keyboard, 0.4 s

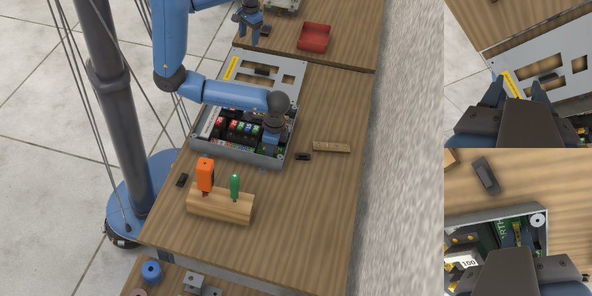R 159 1070 857, 0 100 0, -31 0 -95, 15. L 104 979 1349, 0 100 0, 63 0 -78, 60. Base. Camera 1102, 0 78 63, 100 0 0

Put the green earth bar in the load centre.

R> z18
